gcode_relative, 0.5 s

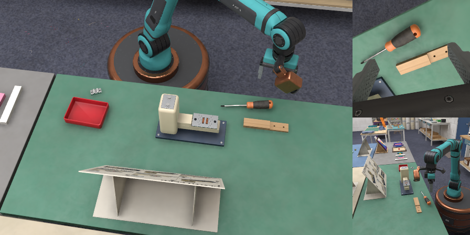R 569 560 168, 0 0 -100, 21 98 0, 98. Camera 1519 351 1295, -54 -9 -83, -14 99 -2

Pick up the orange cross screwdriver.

G91 G1 X3.0 Y-0.8 Z-18.0 A-5.7 B-6.3 C-11.7 S89.5
